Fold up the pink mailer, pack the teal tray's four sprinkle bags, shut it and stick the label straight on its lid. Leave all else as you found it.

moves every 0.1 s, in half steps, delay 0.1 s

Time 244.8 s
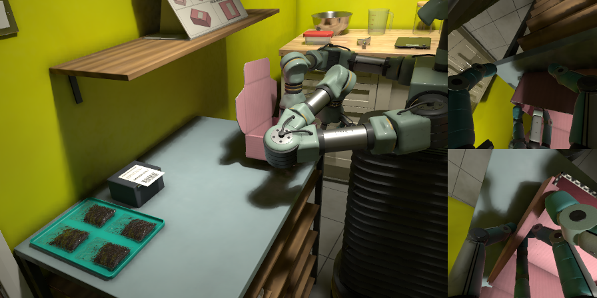C528 R552644543500600500452500412007t500482646i508503643m493504643e596595597 L574638525495589545456539419092t500552647i545474646m454462646e530610453

L497518495m505521502
L499522494m506523502
L499526494m506524501
Lm507525501
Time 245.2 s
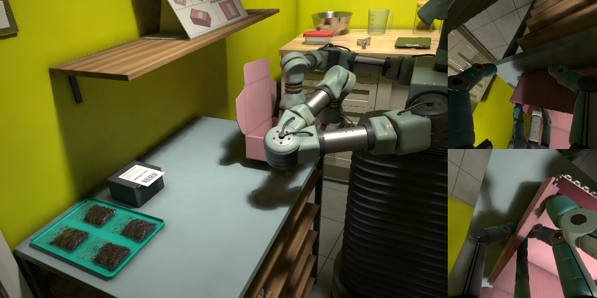C528 R552644543500600500452500412007t500482646i508503643m493504643e596595597 L574638524495589546456539419093t500552647i545474646m453464646e530611452

Lm508527500
Rt500511495m502494497 L501524497m509529500
Lm510530500
Lm510531499
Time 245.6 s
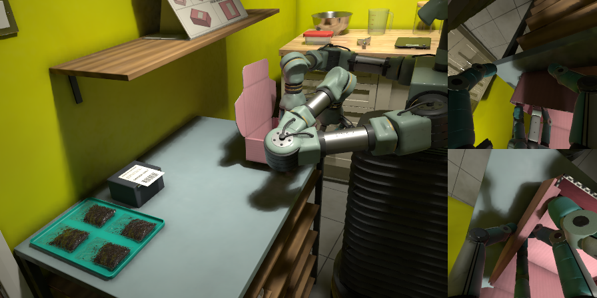C528 R552644543500600500452500412007t500483646i507504643m493504643e596595597 L573639524495588547456540420092t500552647i545474646m453465646e530611451

Lm511532499
Lm511532498
Lm511533498
Lm511532498
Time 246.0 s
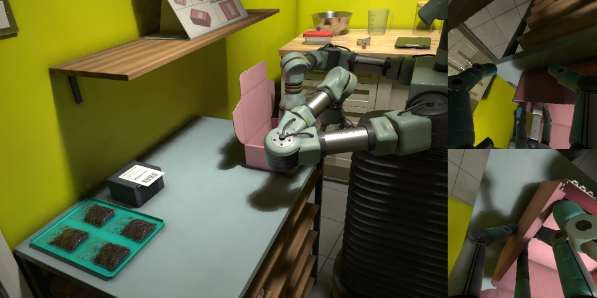C528 R552644543500600500452500412007t500485645i507505643m492506643e596595597 L573638524494588547456540420090t500552647i545474646m452471645e530611451

L502524499m512530498
L503512501
L504498503m513529499
L503484501
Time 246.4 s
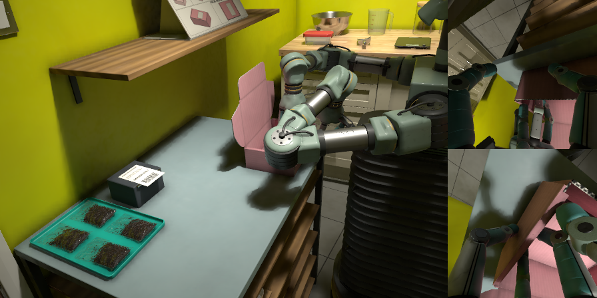C528 R552644543500600500452500412007t500485645i508506644m493506643e596595596 L574638524495590544456538418083t500552647i545474646m456488646e530610453

Rt500506497i499494498 L501462502m503503500
L500446491m495480502
L499446485m492477502
Rt500508496 L497464486m494484500
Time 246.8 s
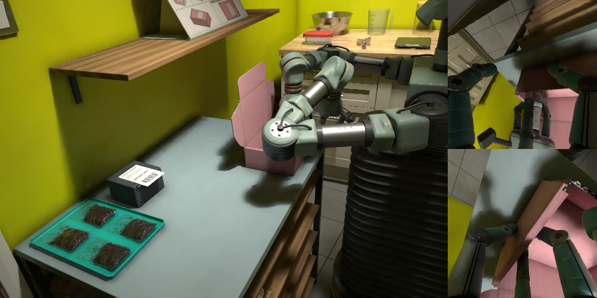C528 R552644543500600500452500412007t500484645i508505644m493506643e596595597 L573632523497591541458536417081t500552647i545474646m460486647e530606455

L501482493m497492500
hold
Lm499498500
L503498501
Rt500505498i499496499m502495498
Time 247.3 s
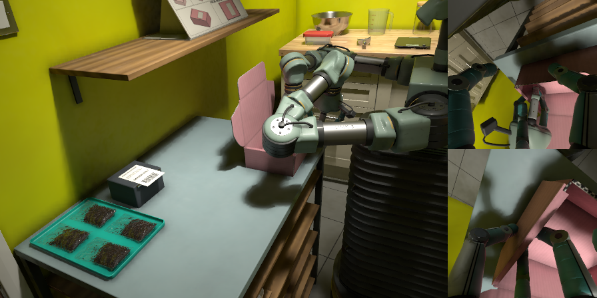C528 R552644543500600500452500412007t500485645i508505643m493505643e596595597 L573629522497591541458536417087t500552647i545474646m455474647e530602454

R504498498t500502500i500499500m500498500
R503498496t500499500i501500500m499500500
Rt500498500i502501500m498501500
Rt500497500i504502500m497502500
Rt500496499i506503500m494503500
Rt500486500i515508502m484508502
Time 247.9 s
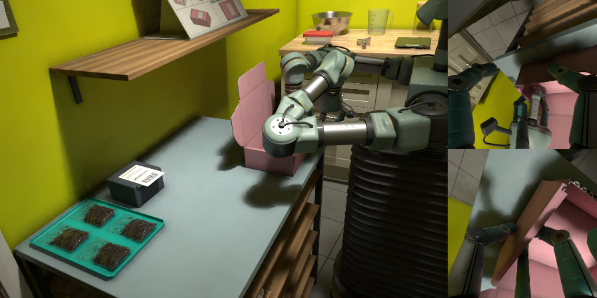C528 R552644542500600500452499412012t500481645i510507644m491507644e596595596 L573629522497591541458536417088t500552647i545474646m455474647e530602454

Rt500488501i515508502m485508502
Ri512506502m488506502
hold
Rm497501501
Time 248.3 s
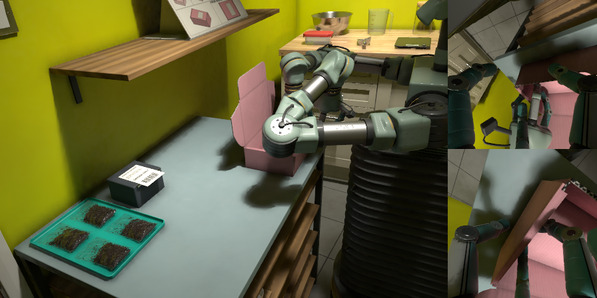C528 R552644542500600499452499412043t500469646i524515646m476515646e596595596 L573629522497591541458536417088t500552647i545474646m455474647e530602453

hold
L501494497t500496499i495502500m504502500
Rm499500500 L493484490
L482470483t500495500i495503500m504502500
L470462468t500499500i499501500m501501500
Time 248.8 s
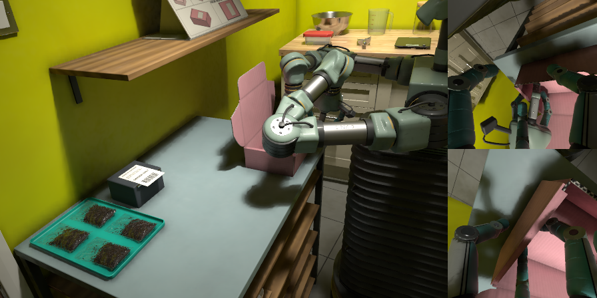C528 R552644542500600499452499412047t500468646i527516646m473516646e596595596 L572628521497591541458536417080t500549646i541476646m458476647e530601451

R502496499 L459460456497500499500t500489499i487508498m513507498
R503490501 L451472449492500497500t500497500i499501500m502501500
R503482501 L443486448485502497500t500489499i488507498m513507498
R503472501 L437492450482504496500t500503501i505497501m496498501
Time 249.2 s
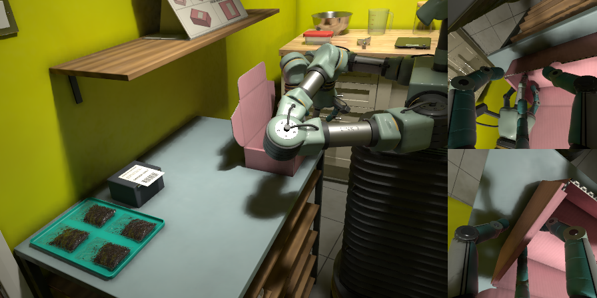C528 R552643542500600499452499412047t500468646i527516646m473516646e596595596 L565622514498592539458535416065t500542646i534480646m465480646e530599442

R503466501 L433492450480504497500
R504460503 L430492449479504495500
R505458502 L429492451479502495500
R506458503 L427494452479502495500
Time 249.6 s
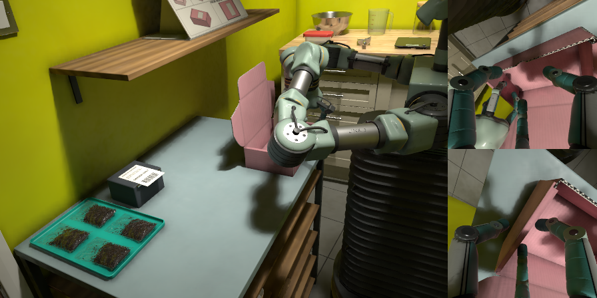C528 R552638542500600500452499412047t500468646i527516646m473516646e596591596 L553621505502596528457526414071t500544647i538478647m462478647e533595430

R506460503 L427496455480504497500
R506462503 L426500458480504501500
R505462502 L425504461478504505500
R507460501 L423510461477504508500
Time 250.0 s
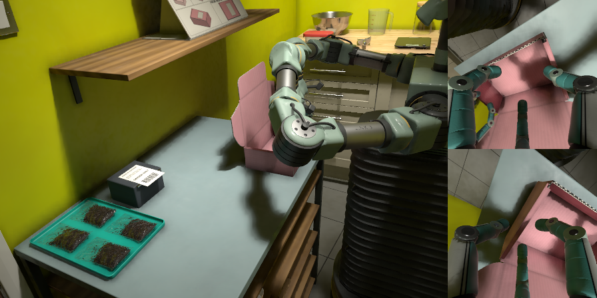C528 R552631543500600500452499412047t500468646i527516646m473516646e597586596 L539621496505599516455516412073t500545647i538478647m461478647e535590423

R507460501 L426514462480504509500
R507466501 L438514469483502507500
R504476500 L457510478488502507500
R503486501 L477506490
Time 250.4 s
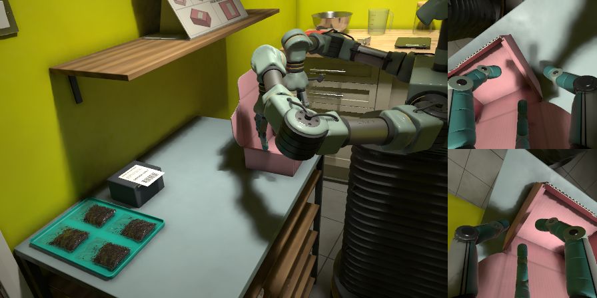C528 R553625543500600499452499412047t500468646i527516646m473516646e598581596 L525624489501600503453503412073t500545647i538478647m461478647e536586422

L492500497
hold
hold
hold
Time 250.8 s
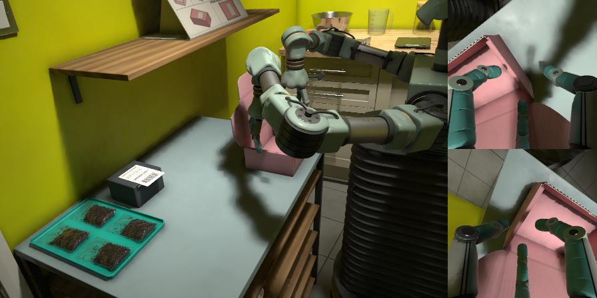C528 R553623543500600499452499412047t500468646i527516646m473516646e598580595 L522625487500600500452500412073t500545647i538478647m461478647e536585422

hold
L503510501
L504524500
L504530498
L504526498
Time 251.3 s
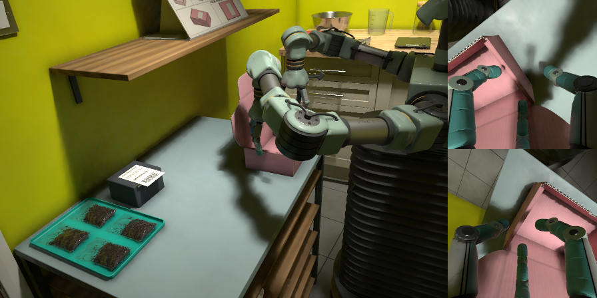C528 R553623543500600500452499412047t500468646i527516646m473516646e598580595 L522628487500600500452500412073t500545647i538478647m461478647e536586422

L504522498
L504520500
L503518501
L503524501m500499500
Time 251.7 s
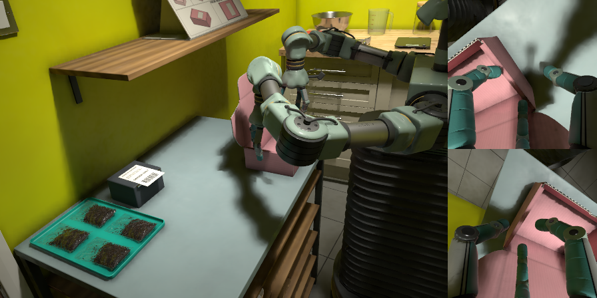C528 R553623543500600500452499412047t500468646i527516646m473516646e598580595 L522631487499600501453500412073t500545647i538478646m461478647e536589421

L502524499497500499500i501499501
hold
Lm501498501
Li502498502
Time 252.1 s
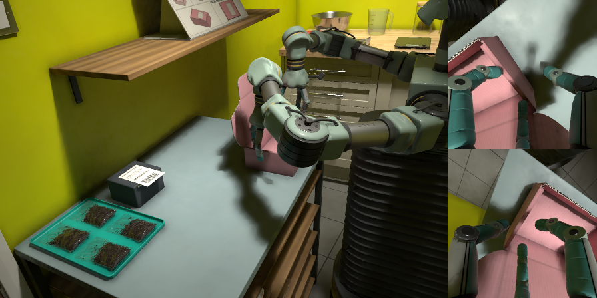C528 R553623543500600499452499412047t500468646i527516646m473516646e598580595 L522631487500600501453501412073t500545647i538478645m460478646e536590420

Li502498503
L501522497
L501528497
L501534497i502498503m501498502
hold
Lm501497502
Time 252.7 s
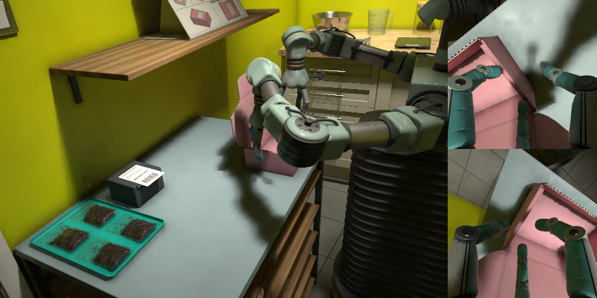C528 R553623543500600499452499412047t500468646i527516646m473516646e598580595 L522631487500600502453502412073t500545647i539478645m461478646e536590420

hold
Li502497504
hold
L501532497
L501520497m501496502
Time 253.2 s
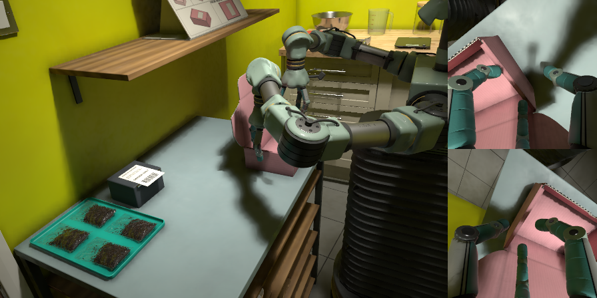C528 R553623543500600499452499412047t500468646i527516646m473516646e598580595 L522631487501600502453502412073t500545647i539478646m461478646e536590420

L501506497i503496504
L503494501i503496503
L506488506m500497501
L507486517i503497500
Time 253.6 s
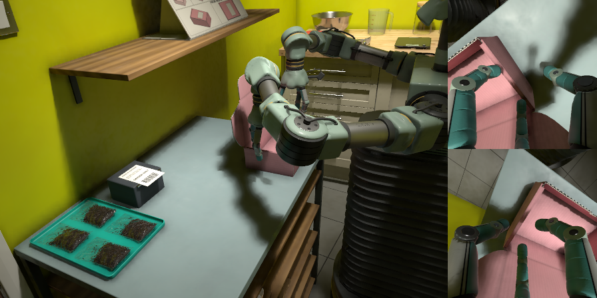C528 R553623543500600500452500412047t500468646i527516646m473516646e598580595 L522631487501600500453501412074t500545647i539477649m462475648e536589421

L509490525i501499499m499502499
L502514521i498502498
L494544514501498502500i498503498m499502499
L489566508
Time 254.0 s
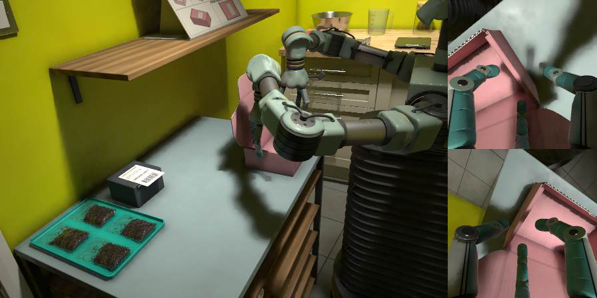C528 R553623543500600499452499412047t500468646i527516646m473516646e598580595 L522631491500600500452500412075t500545647i540476648m461477647e535588424

L488566507
L494544506
hold
hold
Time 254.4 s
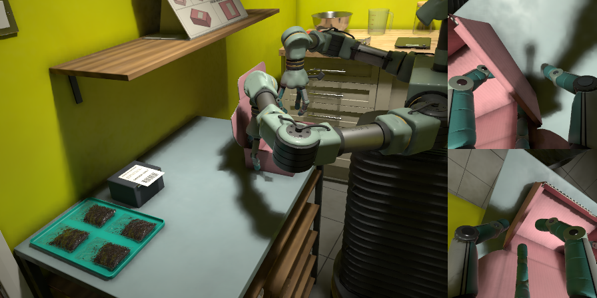C528 R553623543500600500452500412047t500468646i527516646m473516646e598580595 L520642492500600500453500412074t500545647i539478647m461477647e534595424

hold
hold
R513492502 L496498493
R523484506 L493498486
R538474512e515494519 L491496478
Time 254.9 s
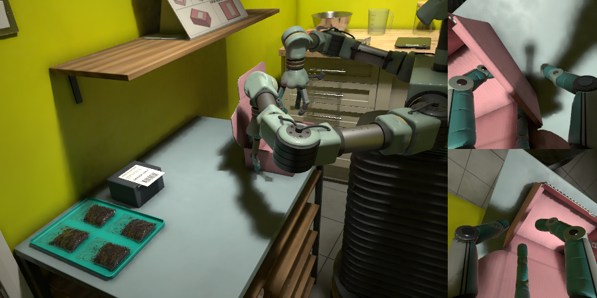C528 R553623543500600500452499412047t500468646i527516646m473516646e598580595 L520642491500600500453500412074t500545647i539478647m461477647e534596424

R548470518 L490496473
R551476523 L486496465
R552484527 L481498456
R550490530 L477496449
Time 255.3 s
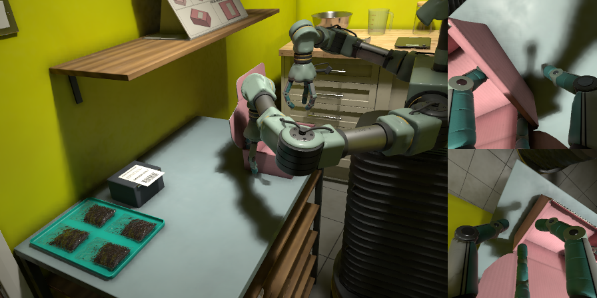C528 R561619546499600500452499412047t500468646i527516646m473516646e602578600 L517642487500600500453500412074t500545647i539477647m461477647e535595420

R549494533 L476498447
R548494536 L475498448
R549496537 L473500449
R548496540 L470498448
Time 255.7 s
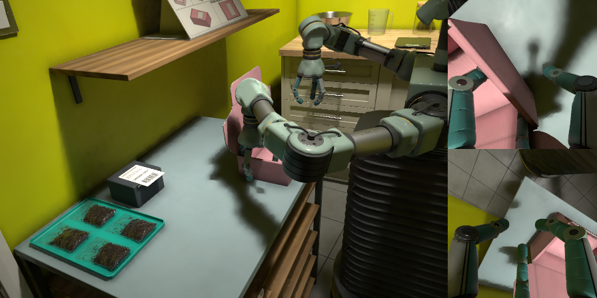C528 R569618551499600500452499412047t500468646i527516646m473516646e608578607 L513642477500600501453500412074t500545647i539477647m461477647e538595413

R547498543 L470496448
R548500545 L472494447
R550500548 L475494448
R549498551 L475494448
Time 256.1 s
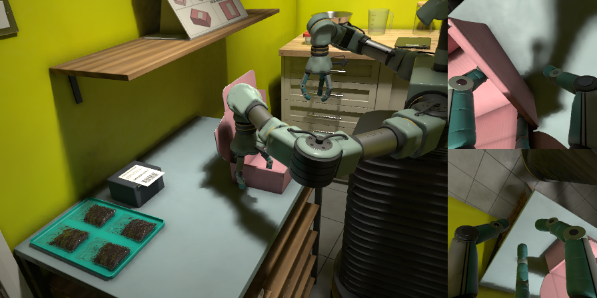C528 R577618559499600499452499412047t500468646i527516646m473516646e615579615 L507642468500600500453500412074t500545647i539477647m461477647e541595408

R547496550 L477496451
R539496543 L480496458
R529498534 L486496469
R517498520 L492496481
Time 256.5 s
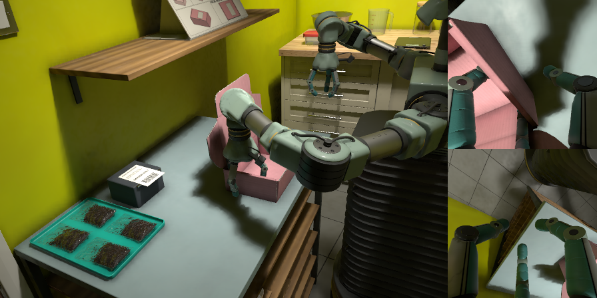C528 R586617568499600499452499412047t500468646i527516646m473516646e627580623 L502642458500600500453500412074t500545647i539477647m461477647e544595403

hold
R504498503
hold
hold
L513486507
